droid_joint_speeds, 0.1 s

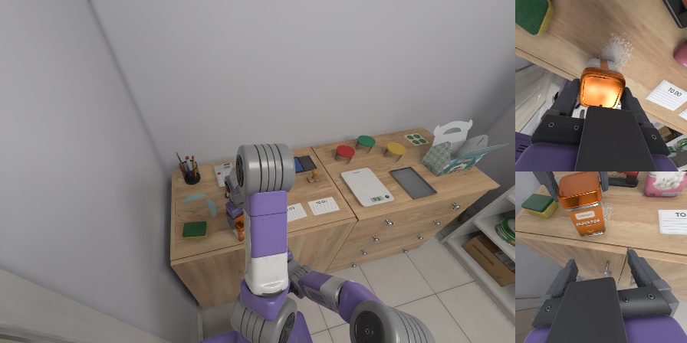R joints -55 79 16 98 -50 -22 -2, 103 418 38, -29 76 -58, 93 36 0, 94. L joints 42 10 -51 123 16 31 7, 42 533 98, 0 1 -100, 94 34 1, 77. Torso joints 230. Camera -10 78 850, 17 67 -73, 97 -25 0

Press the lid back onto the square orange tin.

[-0.01, 0.01, 0.00, -0.01, 0.00, 0.01, 0.00, 0.00, 0.03, 0.02, 0.01, -0.01, 0.03, 0.01, -0.03, 0.00, 0.001]
